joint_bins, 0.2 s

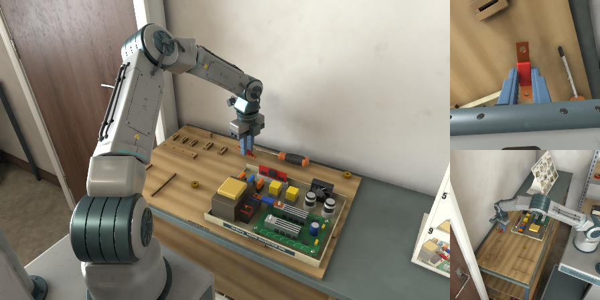R joints -33 56 -40 85 41 54 87, 643 80 49, 0 0 -100, 96 -28 0, 17. Torso joints 555. Base. Camera -158 -390 702, 67 47 -57, 56 -83 -2

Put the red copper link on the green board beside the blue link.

126 114 125 141 121 129 119 0 128 128 128 128
